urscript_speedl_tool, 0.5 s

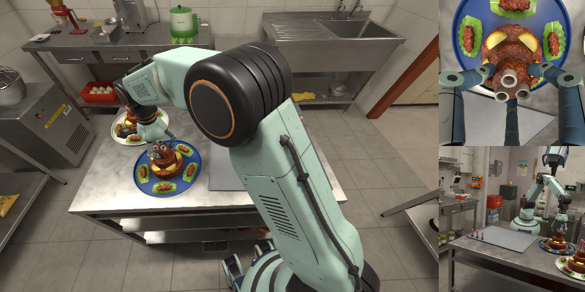R -220 508 391, 0 100 0, 12 0 99, 52, tips 0 -34 147, 29 17 146, -30 17 147. Base. Head -20 52. Camera 1497, 0 78 62, 100 0 0

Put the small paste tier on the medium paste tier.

speedl(in_tool([-0.001, 0.000, 0.020, 0.00, 0.00, 0.00]), a=5)
rq_move(188)
set_thumb([0.000, 0.000, 0.000])
set_index([0.000, 0.000, 0.000])
set_middle([0.000, 0.000, 0.000])
set_base([0.000, 0.000, 0.000])
set_head([0.00, 0.00])
